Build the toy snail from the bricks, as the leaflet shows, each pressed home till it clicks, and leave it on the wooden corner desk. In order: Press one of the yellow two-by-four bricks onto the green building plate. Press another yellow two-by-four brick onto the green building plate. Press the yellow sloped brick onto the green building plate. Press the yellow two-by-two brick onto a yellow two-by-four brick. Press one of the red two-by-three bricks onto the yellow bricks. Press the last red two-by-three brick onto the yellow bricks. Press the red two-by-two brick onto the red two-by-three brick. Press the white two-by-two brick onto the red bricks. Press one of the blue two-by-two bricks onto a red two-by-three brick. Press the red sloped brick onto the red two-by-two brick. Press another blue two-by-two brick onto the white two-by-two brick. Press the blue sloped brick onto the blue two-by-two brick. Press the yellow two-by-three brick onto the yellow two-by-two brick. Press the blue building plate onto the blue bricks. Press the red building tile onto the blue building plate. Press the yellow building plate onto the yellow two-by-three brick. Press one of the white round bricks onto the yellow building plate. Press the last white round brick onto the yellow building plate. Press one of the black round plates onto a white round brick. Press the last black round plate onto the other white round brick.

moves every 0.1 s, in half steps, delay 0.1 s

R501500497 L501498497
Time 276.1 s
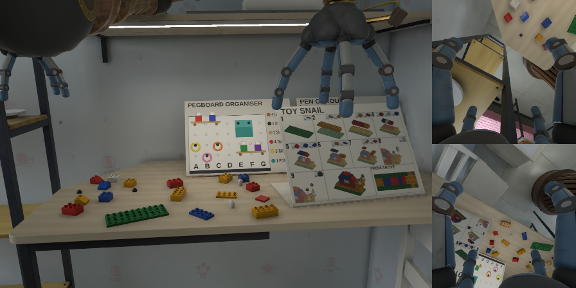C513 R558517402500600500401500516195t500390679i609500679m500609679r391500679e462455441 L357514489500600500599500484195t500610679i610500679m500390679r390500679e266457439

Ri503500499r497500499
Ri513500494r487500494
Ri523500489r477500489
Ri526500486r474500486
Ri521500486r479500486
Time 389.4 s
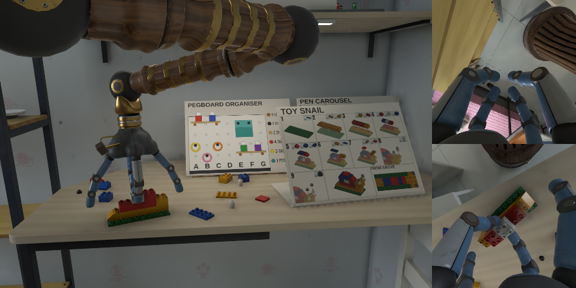C513 R445580439503600493462508592025t500478678i615500677m501522677r385500677e537486405 L299522435500600500599500483029t500525678i525500678m500475678r475500678e222475369

R502500499t500499500m500501500
R501500497t500499500m500501500
R503498496t500499499m500502499
R503494496t500498499i502500499m500503499r498500499
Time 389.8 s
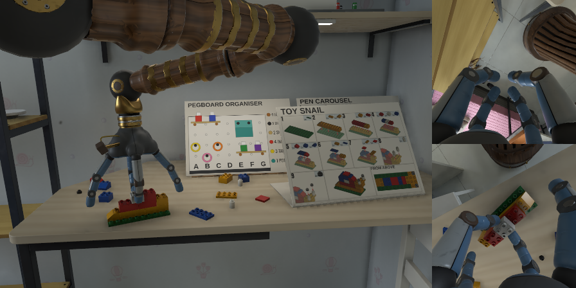C513 R445580440503600493462508592029t500475679i615500677m501524678r385500677e537486405 L299522435500600500599500483029t500525678i525500678m500475678r475500678e222475369

R501480497t500492500i513500493m499508500r486500493
R497464499i517500491m499508501r479500489
R482456514503508501500i521500487m500505502r480500488
R463456533503518501500i514500491m500502501r486500490e471482535
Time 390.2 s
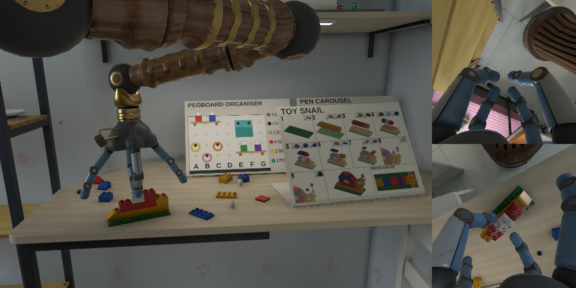C513 R445575440503600493462508592042t500469678i626500671m500531677r372500671e537483405 L299522435500600500599500483029t500525678i525500678m500475678r475500678e222475369

R443468552503526501500i510500493r495500495e450488552
R429482563504530500500i507500495e437500561
R425496568506532499500i506500495r494500495e431508562
R424506566507532501500e429512559
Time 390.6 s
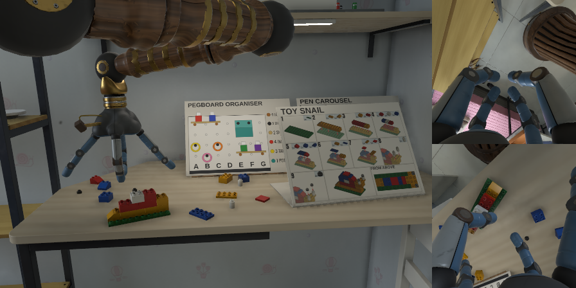C513 R431568453502600495483505598046t500467678i643500660m500533678r364500666e527481416 L299522435500600500599500483029t500525678i525500678m500475678r475500678e222475369

R428518562506532504500r495500496
R436528555506530504500r495500496
R455542539505520502500r495500496
R475552522505512502500r495500496e470532516
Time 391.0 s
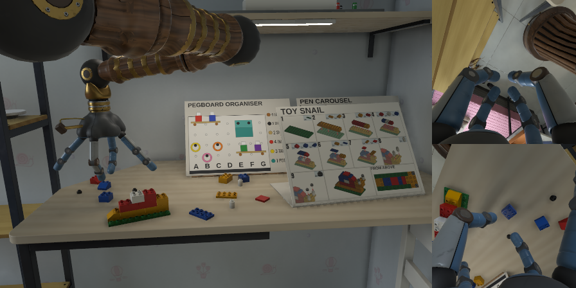C513 R415573467501600498506502600046t500467678i646500658m500533678r358500662e512485427 L299522435500600500599500483029t500525678i525500678m500475678r475500678e222475369

R491544509r497500497
R500528500
R504514495
R503502496
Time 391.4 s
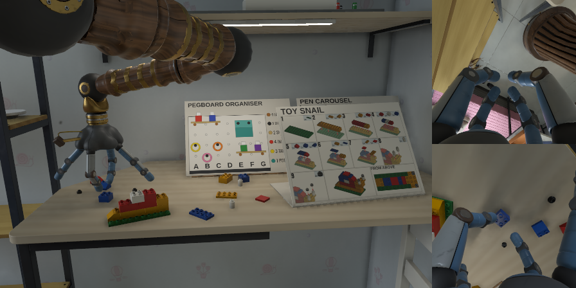C513 R413582469500600500510500599046t500467678i646500658m500533678r355500658e507491429 L299522435500600500599500483029t500525678i525500678m500475678r475500678e222475369

hold
R502500499
hold
hold
R504518491
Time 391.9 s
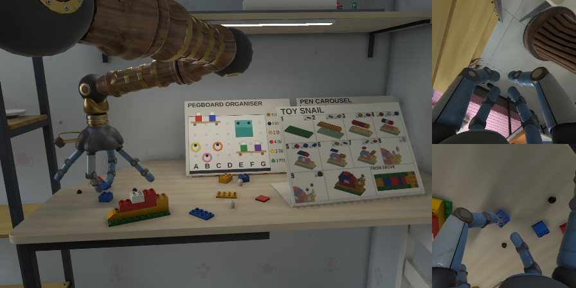C513 R413582469500600500510500600046t500467678i646500658m500533678r355500658e508491429 L299522435500600500599500483029t500525678i525500678m500475678r475500678e222475369

R504536487
R503534489
R504522494e498506501
Re495500503
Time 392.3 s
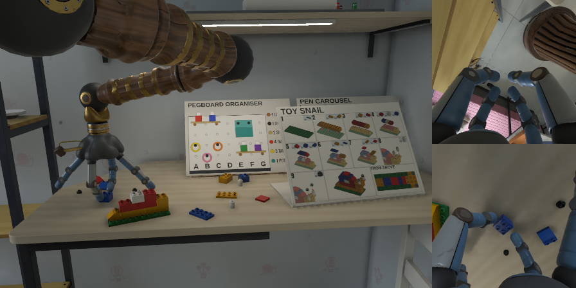C513 R413588467500600500510500600046t500467678i646500658m500533678r355500658e508495428 L299522435500600500599500483029t500525678i525500678m500475678r475500678e222475369

R501500497
hold
hold
R502500499t500502500m500498500
Rt500507500m500492500
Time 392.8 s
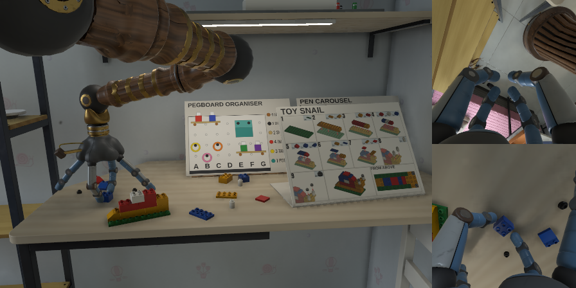C513 R413589467500600500510500600046t500467678i646500658m500533678r355500658e508495429 L299522435500600500599500483029t500525678i525500678m500475678r475500678e222475369

R503502496t500511500m500489500
Rt500511500m500488500
R501498497t500501500m500497499
R501494497t500507495i496500503m500487492r504500503
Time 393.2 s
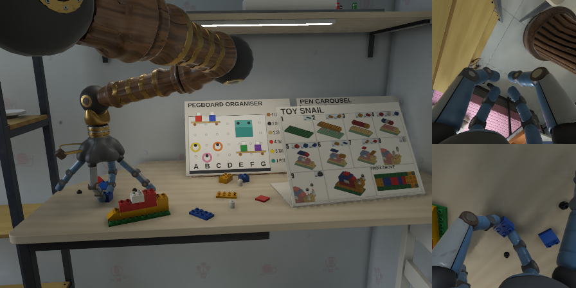C513 R414590467500600500510500600028t500477679i646500658m500524679r355500658e508495428 L299522435500600500599500483029t500525678i525500678m500475678r475500678e222475369

R501490497t500516490i493500505m500476484r508500506
R502482499t500522487i492500506m500471481r508500506
R502470499i492500506r508500506
R503458496500498500500i493500505m500472483r508500506
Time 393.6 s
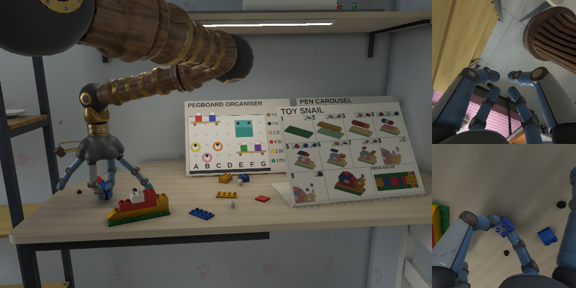C513 R413588467500600500510500600025t500477678i639500662m500522677r361500663e508494428 L299522435500600500599500483029t500525678i525500678m500475678r475500678e222475369

R511444486500492500500i492500505r508500505e510468497
R522434473500488500500i492500505r508500505e526458489
R537446454500480500500i493500504r508500505e540462477
R547466433497472499500i494500504r508500504
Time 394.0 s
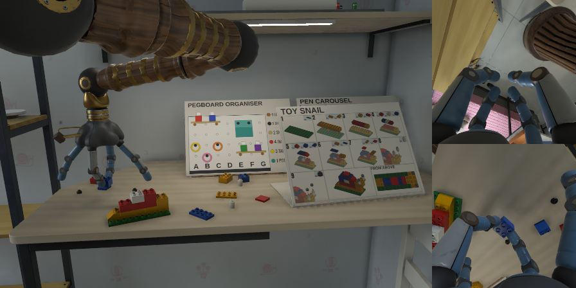C513 R415578466500600501506499600025t500477678i631500668m500522677r370500669e512487427 L299522435500600500599500483029t500525678i525500678m500475678r475500678e222475369

R552480426498470501500i495500503r508500504
R553492423498468501500i495500503r507500504
R554496425499468498500i494500503r505500503e552484457
R551500429499470498500i495500503r504500502e548484457
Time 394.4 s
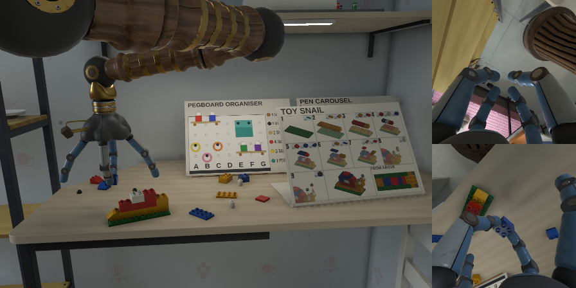C513 R426571449499600501482499598025t500477678i623500673m500522677r380500675e525483417 L299522435500600500599500483029t500525678i525500678m500475678r475500678e222475369

R543508440497474499500i495500503e542494463
R534514453497480499500i496500503
R519518475
R507518492498498501500
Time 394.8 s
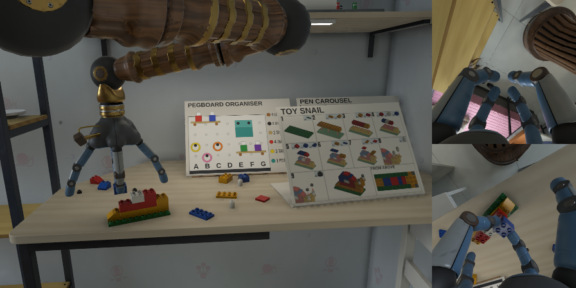C513 R436572436500600500462500593025t500477678i618500676m500522677r384500677e534481409 L299522435500600500599500483029t500525678i525500678m500475678r475500678e222475369

R502510499
hold
R501500497
hold
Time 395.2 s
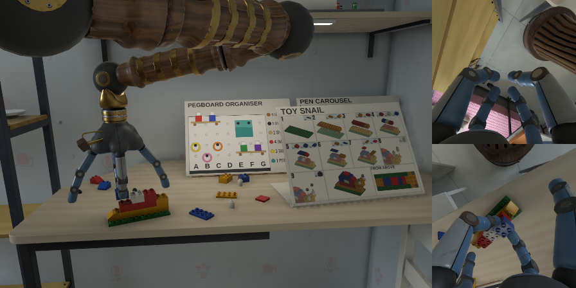C513 R436575436500600500461500592025t500477678i616500677m500522677r384500677e535483408 L299522435500600500599500483029t500525678i525500678m500475678r475500678e222475369

hold
R504506498498500496500
R506510499495500496500
R504510500
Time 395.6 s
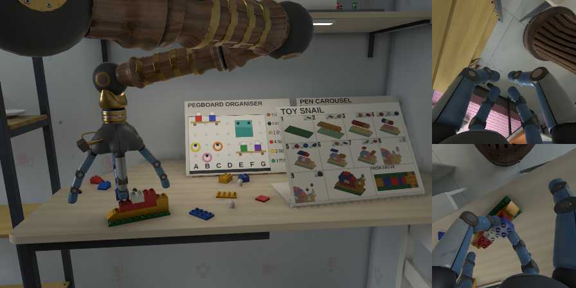C513 R437576436501600499461501592025t500477678i616500677m500522677r384500677e534483409 L299522435500600500599500483029t500525678i525500678m500475678r475500678e222475369

R504506498
hold
R501500497
hold
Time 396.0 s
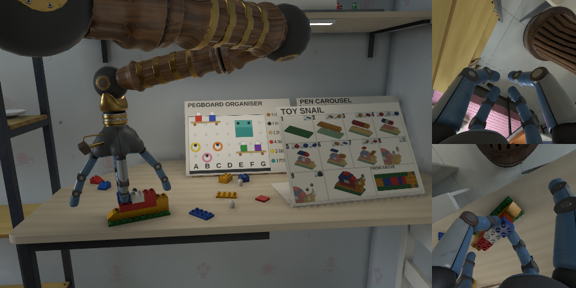C513 R437577436502600497461503592025t500477678i616500677m500522677r384500677e534484409 L299522435500600500599500483029t500525678i525500678m500475678r475500678e222475369

Rt500521487m500473484
R502498499
R504500500
R507502501
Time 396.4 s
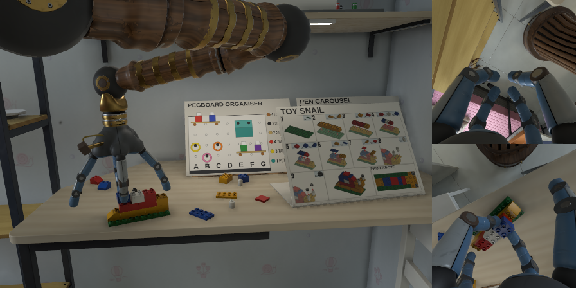C513 R437577436502600497461503592025t500478677i616500677m500522677r384500677e534484409 L299522435500600500599500483029t500525678i525500678m500475678r475500678e222475369

R504504500
R502506499
R501510497
R501512497
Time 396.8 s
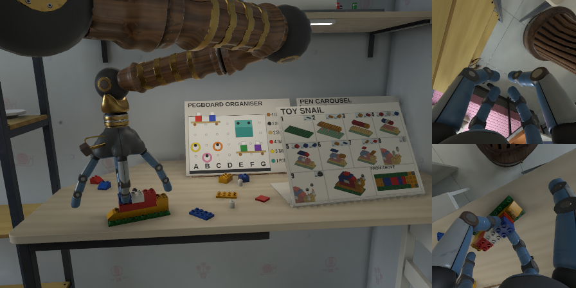C513 R438578436502600497461503592025t500478677i616500677m500523678r384500677e534484409 L299522435500600500599500483029t500525678i525500678m500475678r475500678e222475369

R502514499
R504516498
hold
Rt500519489m500471482
